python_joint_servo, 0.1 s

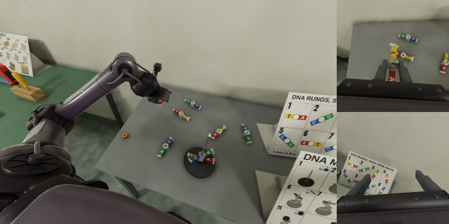R joints 35 108 -43 65 5 58 -103, 509 -668 457, 91 36 -20, 41 -80 43, 110. L joints 42 57 -27 117 -84 -40 -59, 555 267 201, 65 -1 -76, -3 -100 -1, 27. Torso joints 690. Base. Head 26 47. Camera 126 33 621, 61 30 -73, 44 -90 0
right.servo_j([0.605, 1.889, -0.743, 1.137, 0.079, 1.019, -1.806])
right.gripper.move(0.110)
left.servo_j([0.725, 0.988, -0.466, 2.039, -1.462, -0.703, -1.025])
left.gripper.move(0.027)
torso.move(0.690)
base.move(0.000, 0.000, 0.000)
head.move(0.455, 0.820)

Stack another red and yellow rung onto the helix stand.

right.servo_j([0.605, 1.888, -0.744, 1.137, 0.079, 1.018, -1.807])
left.servo_j([1.019, 1.062, -0.785, 2.130, -1.468, -0.608, -0.809])
left.gripper.move(0.000)
head.move(0.454, 0.820)
